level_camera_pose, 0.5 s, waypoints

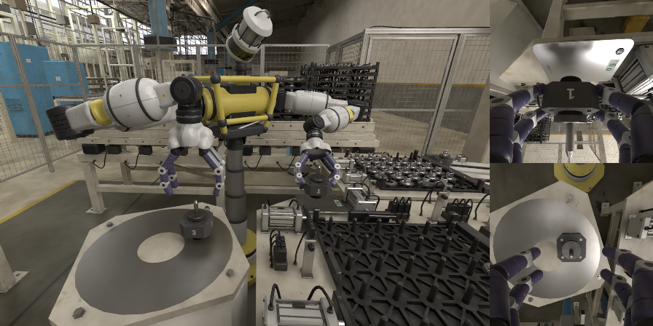R -182 368 759, 0 100 0, 100 0 -3, 141, tips 29 -83 235, 29 83 235, -29 83 234, -29 -83 235. L 344 463 992, -8 70 -71, 99 -1 -12, 105, tips 30 64 234, 29 -67 234, -29 -67 234, -29 63 234. Camera 1341, 0 34 94, 100 0 0
R455592440500600500600500497141t500500500i500500500m500500500r500500500 L586616498492570429599499488105t500500500i500500500m500500500r500500500

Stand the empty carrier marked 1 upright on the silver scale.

R454592440500600500600500497140 L586624498491568427599500488090t500478497i500539494m500539494r500458492
